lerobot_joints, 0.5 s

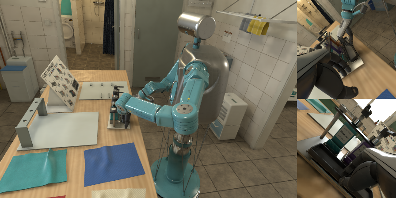R joints 26 3 -64 105 -15 -80 50, 404 72 38, 19 5 -98, 94 27 19, 0, tips 15 40 124, 19 52 126, 5 52 125. L joints 36 80 -45 114 105 -55 -49, 373 313 123, -1 -1 -100, -35 94 0, 38, tips 15 -20 124, 24 -73 125, 6 -73 125. Torso joints 391. Base. Camera 189 1096 740, 8 -87 -49, -99 -13 8
{"right_j1.pos": 26.2, "right_j2.pos": 3.1, "right_j3.pos": -63.7, "right_j4.pos": 104.7, "right_j5.pos": -15.1, "right_j6.pos": -80.1, "right_j7.pos": 50.1, "right_grip.pos": 0, "right_thumb_x.pos": 15.1, "right_thumb_y.pos": 40.3, "right_thumb_z.pos": 123.6, "right_index_x.pos": 19.5, "right_index_y.pos": 52.0, "right_index_z.pos": 125.9, "right_middle_x.pos": 4.7, "right_middle_y.pos": 52.3, "right_middle_z.pos": 125.2, "left_j1.pos": 36.1, "left_j2.pos": 80.0, "left_j3.pos": -44.7, "left_j4.pos": 113.7, "left_j5.pos": 104.9, "left_j6.pos": -55.2, "left_j7.pos": -48.8, "left_grip.pos": 39, "left_thumb_x.pos": 14.8, "left_thumb_y.pos": -20.3, "left_thumb_z.pos": 124.3, "left_index_x.pos": 23.5, "left_index_y.pos": -73.0, "left_index_z.pos": 125.4, "left_middle_x.pos": 6.0, "left_middle_y.pos": -73.0, "left_middle_z.pos": 125.2, "t1.pos": 391.4, "forward.pos": 0.0, "left.pos": 0.0, "turn_left.pos": 0.0}

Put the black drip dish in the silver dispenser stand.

{"right_j1.pos": 25.7, "right_j2.pos": 3.5, "right_j3.pos": -63.9, "right_j4.pos": 104.0, "right_j5.pos": -15.5, "right_j6.pos": -78.9, "right_j7.pos": 50.6, "right_grip.pos": 0, "right_thumb_x.pos": 18.5, "right_thumb_y.pos": 63.2, "right_thumb_z.pos": 113.0, "right_index_x.pos": 19.5, "right_index_y.pos": 33.0, "right_index_z.pos": 117.3, "right_middle_x.pos": 4.2, "right_middle_y.pos": 45.7, "right_middle_z.pos": 121.1, "left_j1.pos": 36.1, "left_j2.pos": 80.0, "left_j3.pos": -44.7, "left_j4.pos": 113.7, "left_j5.pos": 104.9, "left_j6.pos": -55.3, "left_j7.pos": -48.7, "left_grip.pos": 40, "left_thumb_x.pos": 14.9, "left_thumb_y.pos": -20.3, "left_thumb_z.pos": 124.3, "left_index_x.pos": 23.2, "left_index_y.pos": -72.8, "left_index_z.pos": 125.4, "left_middle_x.pos": 6.0, "left_middle_y.pos": -72.8, "left_middle_z.pos": 125.1, "t1.pos": 391.4, "forward.pos": 0.0, "left.pos": 0.0, "turn_left.pos": 0.0}
